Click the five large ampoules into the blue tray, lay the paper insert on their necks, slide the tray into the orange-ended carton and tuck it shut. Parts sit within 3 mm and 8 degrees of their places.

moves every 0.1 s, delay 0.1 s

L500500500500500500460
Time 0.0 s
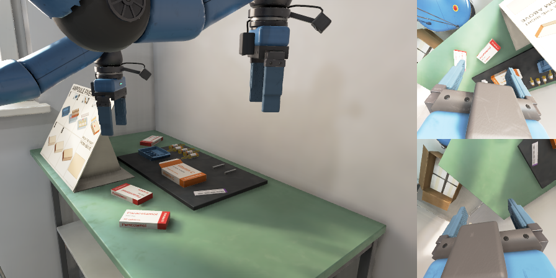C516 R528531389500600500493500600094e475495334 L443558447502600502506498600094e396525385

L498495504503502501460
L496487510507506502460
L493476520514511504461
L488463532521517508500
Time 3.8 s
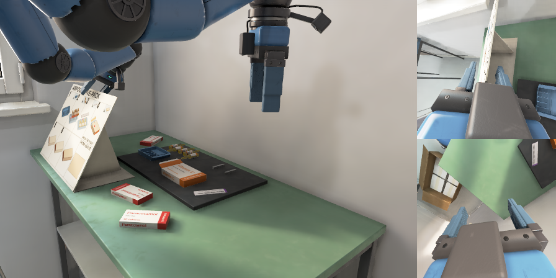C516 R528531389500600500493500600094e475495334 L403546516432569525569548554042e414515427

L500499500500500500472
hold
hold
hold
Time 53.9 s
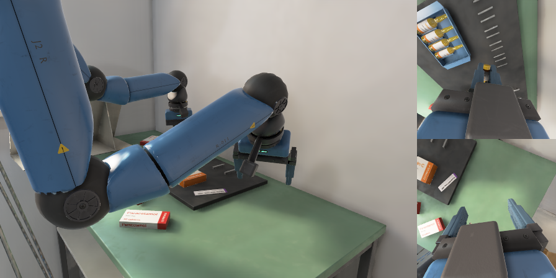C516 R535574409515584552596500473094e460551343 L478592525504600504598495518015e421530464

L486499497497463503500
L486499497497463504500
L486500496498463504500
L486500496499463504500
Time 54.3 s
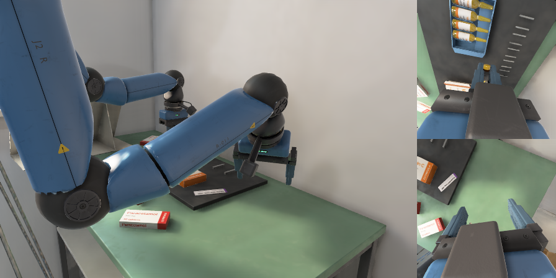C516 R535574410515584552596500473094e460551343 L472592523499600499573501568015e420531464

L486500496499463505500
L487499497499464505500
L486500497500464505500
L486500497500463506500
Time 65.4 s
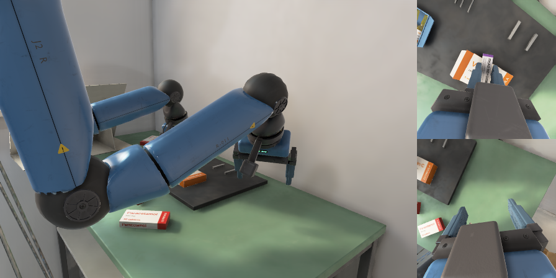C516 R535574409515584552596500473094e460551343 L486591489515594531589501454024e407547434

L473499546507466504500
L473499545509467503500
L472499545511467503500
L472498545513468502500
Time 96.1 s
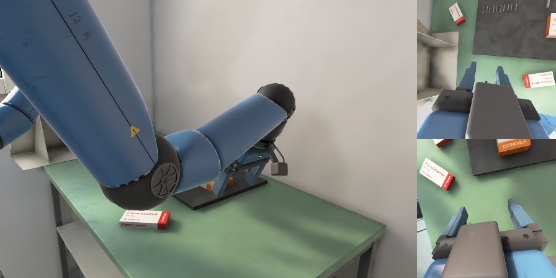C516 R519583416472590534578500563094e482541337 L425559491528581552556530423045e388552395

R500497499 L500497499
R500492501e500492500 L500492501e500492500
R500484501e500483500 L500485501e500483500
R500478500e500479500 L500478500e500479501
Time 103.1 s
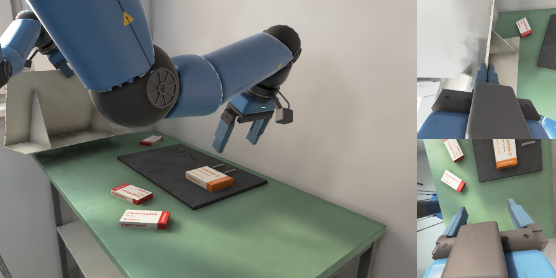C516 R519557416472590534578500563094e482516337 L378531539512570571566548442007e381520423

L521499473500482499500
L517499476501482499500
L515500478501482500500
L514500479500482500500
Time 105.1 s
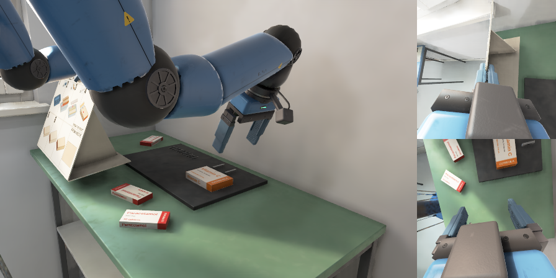C516 R519558416472590534578500563094e482516337 L396534510434570529572547551007e403518424

L504517502
L506515503
L509511505
L511508507
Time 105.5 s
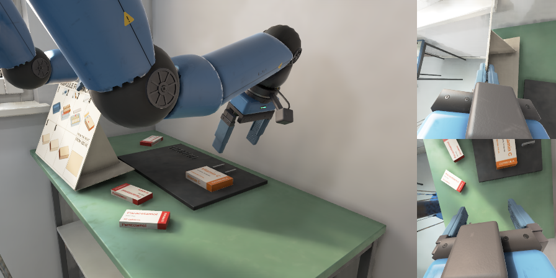C516 R519557416472590534578500563094e482516337 L397541511432569526570548554007e403517425

L511506507
L510507506
L508505505
L505504503
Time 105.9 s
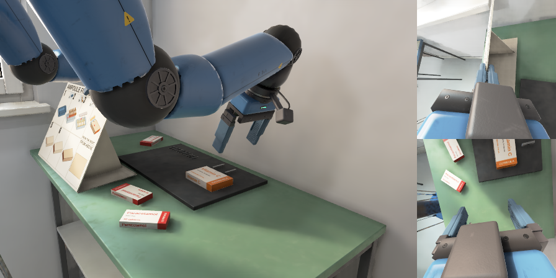C516 R519558416472590534578500563094e482516337 L402545514432568526569549554007e407515429

hold
hold
hold
L500501500500500498540
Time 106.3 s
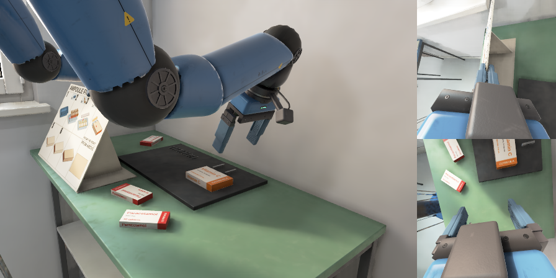C516 R519558416472590534578500563094e482516337 L403546515432568526569549554007e407514429

L500501500500500498540
L499500500500500499540
L499500499500500499540
L499500500500500499540
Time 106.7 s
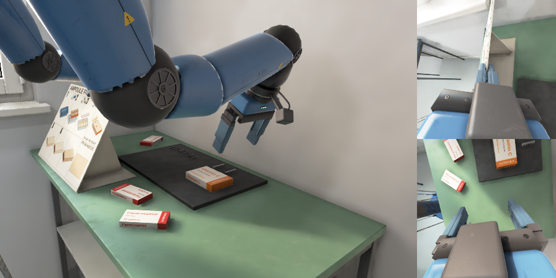C516 R519558416472590534578500563094e482516337 L403546515432569526569548554007e407514429

L500500500500500500532
hold
hold
L502497499
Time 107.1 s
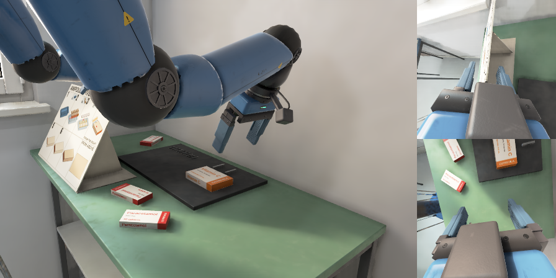C516 R519557416472590534578500563094e482516337 L403546515432569526569548554050e407514429

L505494498
L511488495
L518481492
L522476490
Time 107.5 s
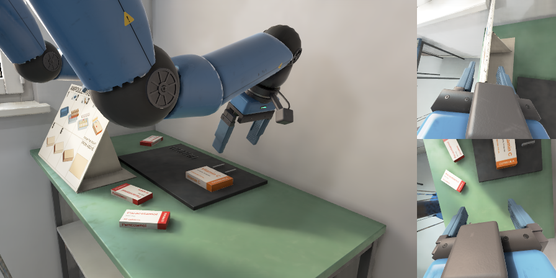C516 R519557416472590534578500563094e482516337 L406543514432569526570548554050e408514429

L523475490
L519479491
L513486494
L507492497
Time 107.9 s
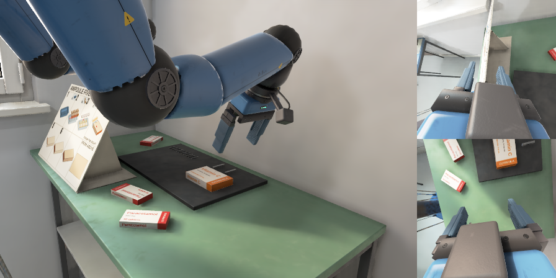C516 R519557416472590534578500563094e482516337 L415533510433569526570548554050e413512430

L502497499
hold
hold
hold
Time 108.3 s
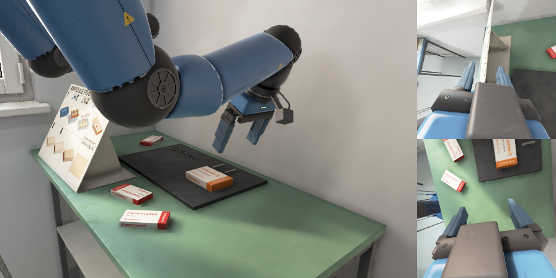C516 R519557416472590534578500563094e482516337 L417531509432569526569548554050e414511430

hold
hold
hold
hold
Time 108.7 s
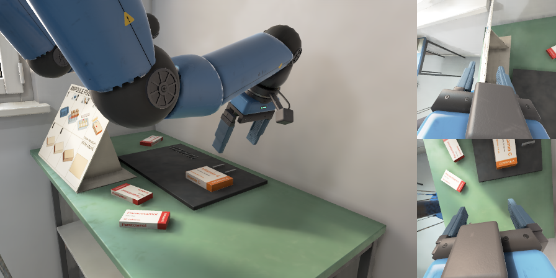C516 R519557416472590534578500563094e482516337 L417531509432569526569548554050e414511430

hold
hold
hold
hold
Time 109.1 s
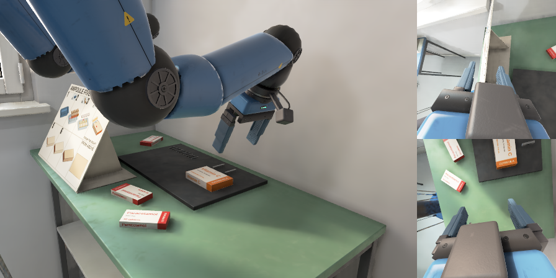C516 R519557416472590534578500563094e482516337 L417531509432569526569548554050e414511430

done
